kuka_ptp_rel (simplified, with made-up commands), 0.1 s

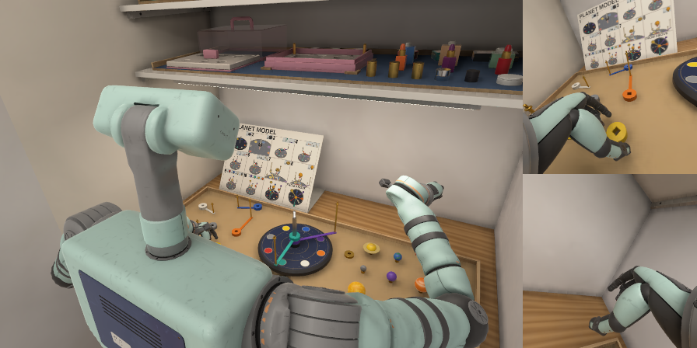R joints 51 44 -28 90 35 -86 102, 670 -295 201, 52 6 -85, 71 -58 40, 35, tips 13 6 104, 13 71 105, 5 37 62. L joints -4 48 -15 137 38 -89 114, 382 273 33, 27 -36 -89, -80 -60 0, 34, tips 13 -7 104, 12 -72 105, 5 -36 63. Torso joints 299. Base. Camera -220 -345 737, 72 50 -48, 54 -84 -6

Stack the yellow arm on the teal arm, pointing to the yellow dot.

R: GRIP(35.1)
L: PTP_REL {A1 -0.20, A2 -0.15, A3 -0.25, A4 -0.38, A5 -0.65, A6 0.67, A7 -0.26}
L: GRIP(34.2)
